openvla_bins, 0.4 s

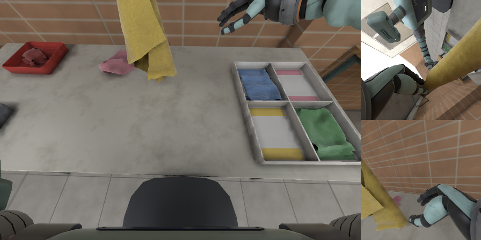R 108 -237 299, -82 26 51, 0 -89 46, 35, tips 13 15 105, 18 63 106, 3 63 105. L -102 -338 148, 79 -37 48, -57 -73 38, 0, tips 12 -34 106, 18 -44 106, 3 -35 104. Base. Head 0 49. Camera 449, 0 -46 -89

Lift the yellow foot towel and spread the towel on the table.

115 131 130 126 113 133 105 128 129 128 128 126 128 128 127 128 128 128 128 128 128 128 0 128 128 128 128 128 128 128 128 128 128 128 128 128 128
